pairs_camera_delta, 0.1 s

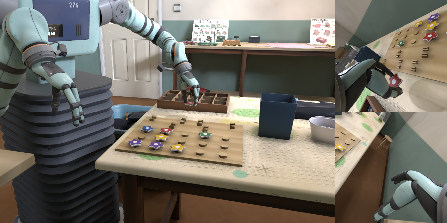R -218 6 578, 0 95 33, 77 21 -61, 81, tips 13 -10 103, 18 89 104, 3 89 105. L 85 -36 1018, 0 95 32, -67 -24 70, 22, tips 13 -16 105, 13 -63 106, 6 -38 53. Base. Camera 364, 0 -95 -32

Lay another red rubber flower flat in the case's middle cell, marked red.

R: position x=+0 y=+0 z=+0 rotation rx=-0.1 ry=+0.0 rz=+0.0 | L: position x=+8 y=-13 z=+43 rotation rx=+0.2 ry=+2.0 rz=+0.6 grip=-15 thumb thumb_x=+1 thumb_y=-8 thumb_z=-1 index index_x=+1 index_y=+9 index_z=-1 middle middle_x=+0 middle_y=+0 middle_z=+0 | base forward=+0 left=+0 turn_left=+0.0
